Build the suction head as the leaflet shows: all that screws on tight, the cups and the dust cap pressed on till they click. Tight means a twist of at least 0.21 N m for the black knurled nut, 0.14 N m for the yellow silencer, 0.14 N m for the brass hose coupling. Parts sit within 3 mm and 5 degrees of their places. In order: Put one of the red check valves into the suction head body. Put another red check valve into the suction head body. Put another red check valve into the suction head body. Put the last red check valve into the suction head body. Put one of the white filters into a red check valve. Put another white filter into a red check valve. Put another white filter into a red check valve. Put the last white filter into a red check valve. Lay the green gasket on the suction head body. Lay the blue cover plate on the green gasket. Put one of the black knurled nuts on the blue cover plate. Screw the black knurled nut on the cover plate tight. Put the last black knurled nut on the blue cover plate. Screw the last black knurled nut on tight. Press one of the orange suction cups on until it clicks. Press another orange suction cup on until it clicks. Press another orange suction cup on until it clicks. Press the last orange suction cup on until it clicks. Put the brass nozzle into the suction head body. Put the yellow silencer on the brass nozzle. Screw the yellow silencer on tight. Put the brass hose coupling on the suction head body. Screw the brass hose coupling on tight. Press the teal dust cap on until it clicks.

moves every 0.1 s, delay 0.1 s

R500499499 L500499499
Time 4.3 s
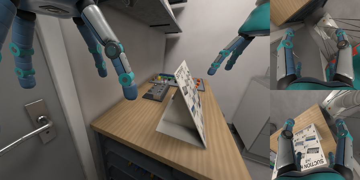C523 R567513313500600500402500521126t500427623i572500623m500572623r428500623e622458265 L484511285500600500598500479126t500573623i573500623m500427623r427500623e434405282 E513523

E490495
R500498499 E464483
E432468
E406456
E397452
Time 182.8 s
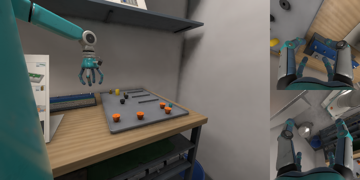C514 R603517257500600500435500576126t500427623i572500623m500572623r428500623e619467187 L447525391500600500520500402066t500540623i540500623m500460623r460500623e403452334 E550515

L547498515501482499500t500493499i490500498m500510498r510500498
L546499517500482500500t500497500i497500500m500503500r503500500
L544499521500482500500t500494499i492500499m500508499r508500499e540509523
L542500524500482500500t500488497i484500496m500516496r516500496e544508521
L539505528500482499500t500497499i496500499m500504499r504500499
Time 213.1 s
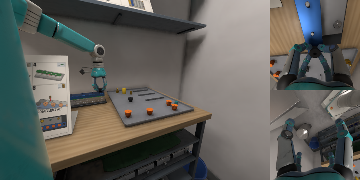C514 R603517257500600500435500576126t500427623i572500623m500572623r428500623e619467187 L450538403500600500418500558024t500519622i519500622m500481623r481500622e414460345 E550515

L499497500500558501500
L499497500500557501500
L499497500501557500500
L499497500501558500500
L499497500501545500500
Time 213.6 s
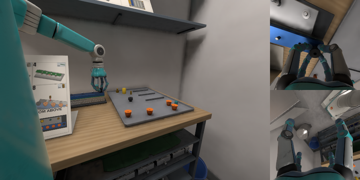C514 R603517257500600500435500576126t500427623i572500623m500572623r428500623e619467187 L450538403500600500513500599024t500519622i519500622m500481623r481500622e413461345 E550515

L499497500500521500500
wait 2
Lt500490496i487500494m500515493r514500494
Lt500497499i495500498m500505498r505500498
Lt500501500i501500500m500499500r499500500
Lt500502500i502500500m500498500r498500500
Lt500503500i503500500m500497500r497500500
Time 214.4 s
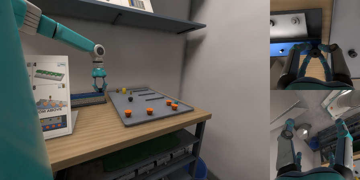C514 R603517257500600500435500576126t500427623i572500623m500572623r428500623e619467187 L450538404500600500542500591027t500520623i520500623m500480623r479500623e413461345 E550515

Lt500504500i504500500m500497500r497500500
Lt500506500i507500500m500493500r494500500
Lt500505500
hold
Lt500502500i503500500
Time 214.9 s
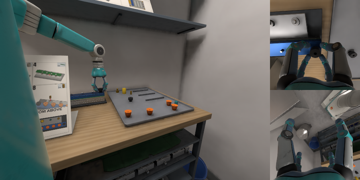C514 R603517257500600500435500576126t500427623i572500623m500572623r428500623e619467187 L450538404500600500541500591041t500527623i527500623m500473623r473500623e413461345 E550515

L500499499500496500500r499500500
L500499499500476500500e502496500
L500498499500455500500
L499497499500445499500
L498499499500443499500
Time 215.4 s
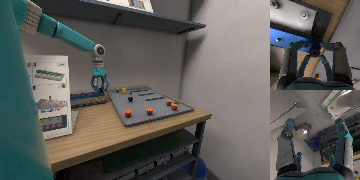C514 R603517257500600500435500576126t500427623i572500623m500572623r428500623e619467187 L450538404500600500496500600043t500529623i529500623m500472623r472500623e414460345 E550515

L499499500500443500500
L500498500499443500500
L500498499499443499500
L500498499500443499500
L499498499500443500500
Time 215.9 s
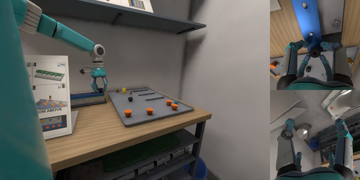C514 R603517257500600500435500576126t500427623i572500623m500572623r428500623e619467187 L450538403500600500410500544043t500529623i529500623m500472623r472500623e413460345 E550515

L499498499500443500500
L500499500500442500500
L499498500500443499500e502497501
L499498500499443499500
L500498499500443499500
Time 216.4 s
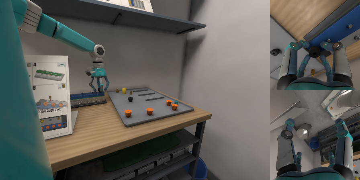C514 R603517257500600500435500576126t500427623i572500623m500572623r428500623e619467187 L450538404500600500419500441043t500529623i529500623m500472623r472500623e414460345 E550515

L499499499500442500500
L499498500500443500500
L500498500500443499500
L500498499500443499500
L499498499499443499500
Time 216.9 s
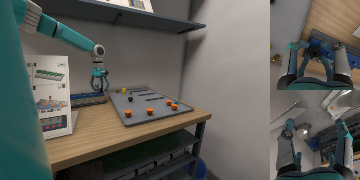C514 R603517257500600500435500576126t500427623i572500623m500572623r428500623e619467187 L450538404500600500515500401043t500529623i529500623m500472623r472500623e414460345 E550515

L499498499499443499500
L500498500500443500500
L500498500500446500500t500496500i497500500m500504500r504500500e502497500
L500499499500466500500t500489500i489500500m500512500r512500500
Lt500489500
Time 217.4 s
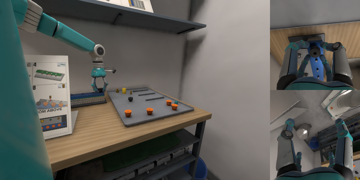C514 R603517257500600500435500576126t500427623i572500623m500572623r428500623e619467187 L450538404500600500592500460039t500526623i527500623m500473623r473500623e414459345 E550515

Lt500495500i491500500m500505500r505500500
L499498500500500500500t500501500
Lt500496498i496500498m500507497r507500497
Lt500490495i489500494m500515493r515500493
Lt500488495i486500493m500517492r517500492
L499498499500504500500
L499498499500524500500
